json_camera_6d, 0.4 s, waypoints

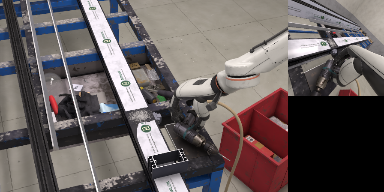R 140 87 1281, -1 76 65, -76 -43 49, 39, tips 21 37 176, 33 96 177, 9 99 177, -14 61 80, -31 59 72. Camera 934, 1 -77 -64
{"arm": {"position": [0.140, 0.087, 1.281], "rotation": [-0.655, 0.482, -0.582, -0.755, -0.433, 0.492], "gripper": 0.039, "thumb": [0.021, 0.037, 0.176], "index": [0.033, 0.096, 0.177], "middle": [0.009, 0.099, 0.177], "ring": [-0.014, 0.061, 0.080], "little": [-0.031, 0.059, 0.072]}}

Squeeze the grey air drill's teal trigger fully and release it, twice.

{"arm": {"position": [0.141, 0.071, 1.268], "rotation": [-0.655, 0.481, -0.582, -0.755, -0.427, 0.498], "gripper": 0.024, "thumb": [0.023, 0.062, 0.169], "index": [0.032, 0.083, 0.174], "middle": [0.008, 0.087, 0.173], "ring": [-0.015, 0.061, 0.080], "little": [-0.030, 0.059, 0.073]}}
